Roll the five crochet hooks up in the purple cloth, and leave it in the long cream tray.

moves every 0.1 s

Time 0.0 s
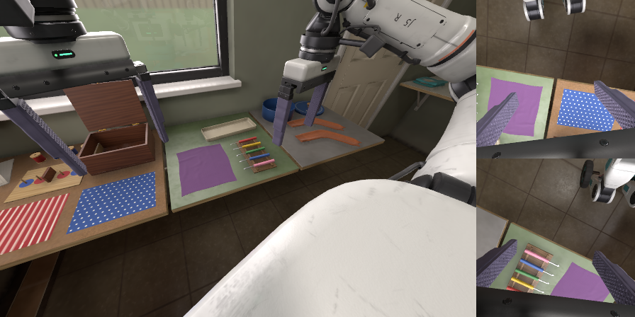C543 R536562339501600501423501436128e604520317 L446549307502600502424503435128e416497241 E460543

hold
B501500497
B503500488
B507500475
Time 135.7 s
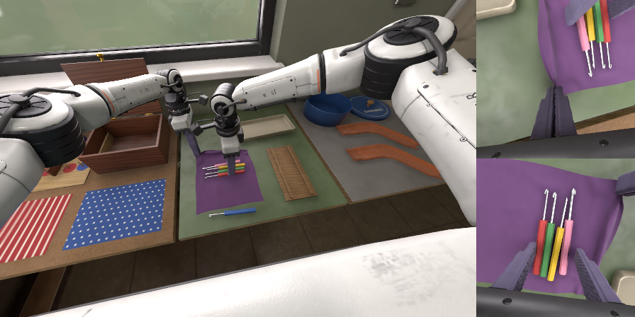C552 R493621335501600499480501598065e559524311 L460621346513598484516482403002e430538290 E490552

hold
R500500500500500500504
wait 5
R500500500500500500504
hold
hold
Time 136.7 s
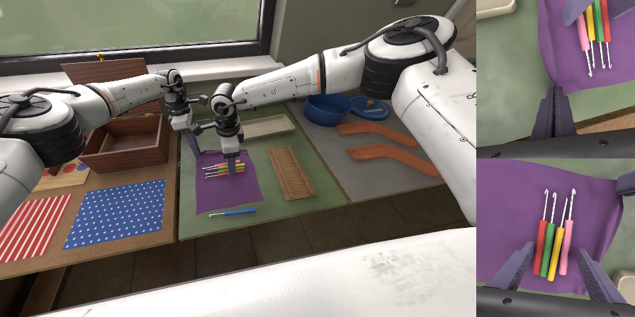C552 R493621335501600499480501598074e559524311 L460621346513598484516482403002e430538290 E490552

hold
hold
R500500500500500500497
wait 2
R501496501500499499487
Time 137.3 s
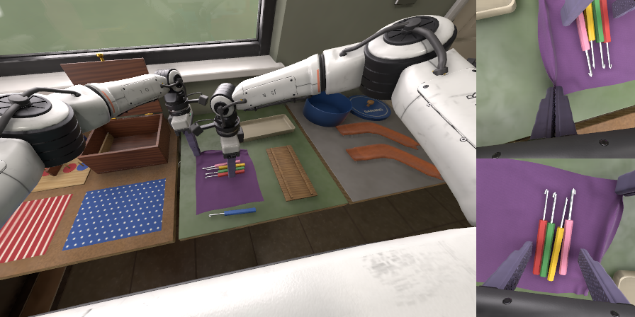C552 R493621335501600499480501598075e559524311 L460621346513598484516482403002e430538290 E490552

R502493503500499499475
R504492504
R506493505500500500490
R508496507
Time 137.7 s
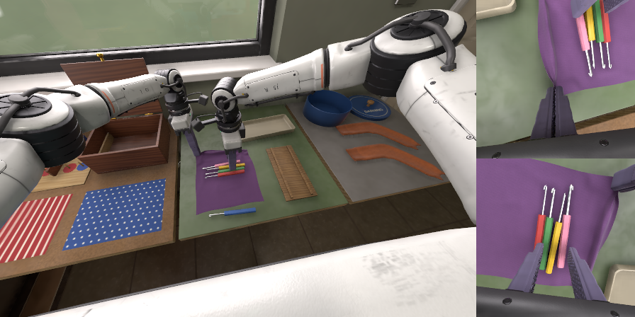C552 R494618336502600499479501598040e561522311 L460621346513598484516482403002e430538290 E490552

R510499508500500500491
R513500510
R516500512500500500493
R516501512
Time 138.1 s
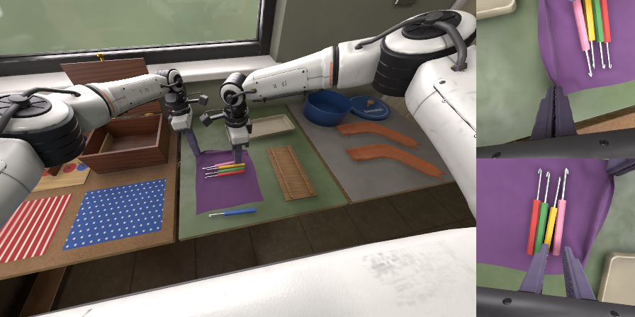C552 R499617340501600499479501598024e565523311 L460621346513598484516482403002e430538290 E490552

R515501511
R512501508
R508501505
R504503503
